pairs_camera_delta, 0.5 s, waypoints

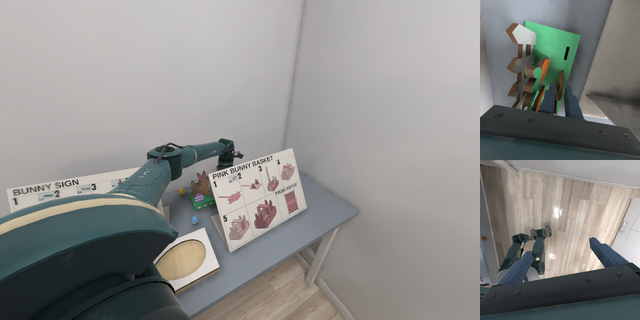R 458 234 -59, 0 87 50, 75 33 -57, 110. L -63 121 802, 0 87 50, 46 44 -77, 18. Base. Head 41 30. Camera 592, 0 -87 -50

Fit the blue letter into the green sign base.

R: position x=+0 y=+0 z=+0 | L: position x=-3 y=-40 z=-24 | head pan=-0.1 tilt=+0.0
